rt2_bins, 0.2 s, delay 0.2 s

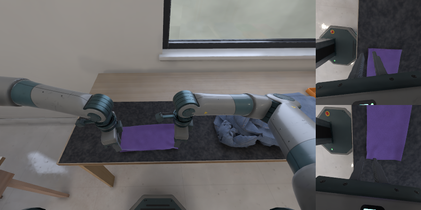R 408 -89 73, -2 0 -100, 100 -8 -2, 28. L 388 181 77, -3 0 -100, 97 26 -3, 28. Base. Head 0 49. Camera 133 0 649, 66 0 -75, 0 -100 0

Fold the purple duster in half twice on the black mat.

0 129 127 128 128 128 128 199 129 129 128 128 128 128 198 128 128 128 128 128
